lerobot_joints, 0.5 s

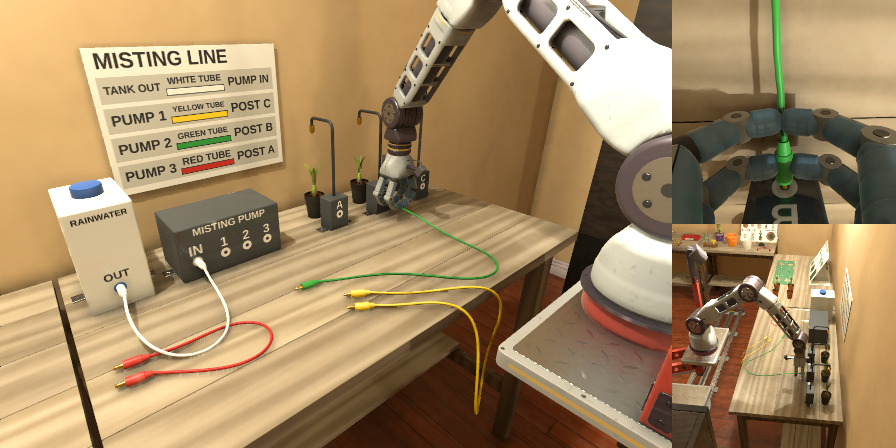R joints 11 45 96 0 37 -101, 889 -112 32, 3 0 -100, 0 100 0, 0, tips 18 -8 132, 18 5 131, -18 11 130, -18 -12 130. Torso joints 380. Base. Camera 205 622 443, 72 -56 -42, -62 -79 -2
{"j1.pos": 10.7, "j2.pos": 45.3, "j3.pos": 95.5, "j4.pos": 0.4, "j5.pos": 37.3, "j6.pos": -101.0, "grip.pos": 0, "thumb_x.pos": 18.5, "thumb_y.pos": -8.0, "thumb_z.pos": 131.6, "index_x.pos": 18.4, "index_y.pos": 5.3, "index_z.pos": 131.2, "middle_x.pos": -18.4, "middle_y.pos": 10.9, "middle_z.pos": 129.9, "ring_x.pos": -18.4, "ring_y.pos": -11.8, "ring_z.pos": 130.1, "t1.pos": 380.0, "forward.pos": 0.0, "left.pos": 0.0, "turn_left.pos": 0.0}

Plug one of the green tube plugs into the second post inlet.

{"j1.pos": 10.4, "j2.pos": 46.4, "j3.pos": 93.0, "j4.pos": 0.3, "j5.pos": 38.7, "j6.pos": -100.7, "grip.pos": 0, "thumb_x.pos": 18.5, "thumb_y.pos": 13.8, "thumb_z.pos": 112.6, "index_x.pos": 18.4, "index_y.pos": -24.9, "index_z.pos": 102.8, "middle_x.pos": -18.4, "middle_y.pos": -17.2, "middle_z.pos": 106.5, "ring_x.pos": -18.4, "ring_y.pos": 18.1, "ring_z.pos": 105.9, "t1.pos": 380.0, "forward.pos": 0.0, "left.pos": 0.1, "turn_left.pos": 0.0}
